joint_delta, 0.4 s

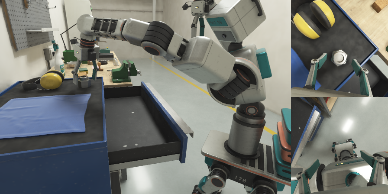R joints 165 1 -78 76 -90 140 -144, 361 44 1199, -6 0 -100, 0 -100 0, 144. L joints -27 142 43 53 -80 91 148, 791 485 1003, 30 -5 -95, -15 -99 0, 95. Torso joints 130. Camera 80 1063 1248, 48 -80 -37, -85 -52 1

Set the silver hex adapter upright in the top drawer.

R495500499501500498501501 L469486536510472486518501 T501
